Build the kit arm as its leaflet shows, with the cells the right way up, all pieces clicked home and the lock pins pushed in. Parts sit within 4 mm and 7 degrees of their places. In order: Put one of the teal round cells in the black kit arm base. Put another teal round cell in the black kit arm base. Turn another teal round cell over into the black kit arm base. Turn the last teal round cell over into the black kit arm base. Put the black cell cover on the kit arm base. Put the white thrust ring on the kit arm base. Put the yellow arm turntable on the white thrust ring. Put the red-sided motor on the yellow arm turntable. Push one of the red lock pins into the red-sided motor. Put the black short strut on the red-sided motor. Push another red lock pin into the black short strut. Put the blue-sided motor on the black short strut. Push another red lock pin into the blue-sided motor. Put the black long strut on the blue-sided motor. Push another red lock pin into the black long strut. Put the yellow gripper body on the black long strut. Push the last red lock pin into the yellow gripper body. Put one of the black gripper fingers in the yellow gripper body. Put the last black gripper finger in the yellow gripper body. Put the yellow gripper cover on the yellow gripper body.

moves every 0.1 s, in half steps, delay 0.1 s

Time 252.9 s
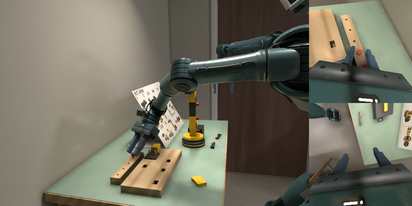C510 R588550554500600500405500531074e662486564 L474590467448572453433500574033e522514429

hold
hold
hold
hold
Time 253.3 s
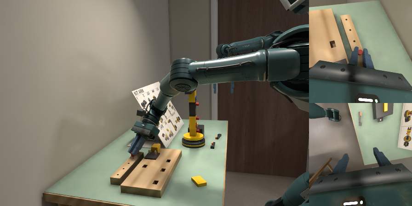C510 R588550553500600500405500531074e662486564 L474590467448572453433500574014e522514429

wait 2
L500490500
L500478500
L500462500
L502452501502500501500
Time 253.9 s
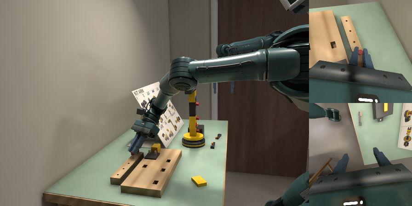C510 R588550554500600500405500531074e662486564 L474588466448572453433500574014e521513429

L509450500506496501500
L519452499512490499500
L529452497518484501500
L538454498527480501500
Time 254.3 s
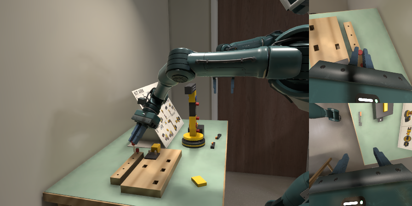C510 R588550554500600500405500531074e662486564 L476578467449574455431496572014e519506424

L542456498529478502500e490462460
L544458499530476500500
L546458500530476500500
L544458499530476500500
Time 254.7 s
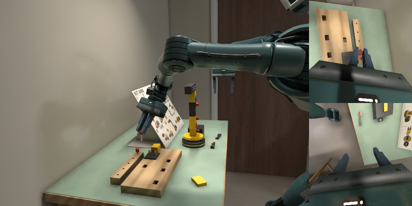C510 R588550554500600500405500531074e662486564 L485568466454581464421481558014e517498415

L544456499529476502500
L544456499530476503500
L543458500531476501500
L544460503530476500500
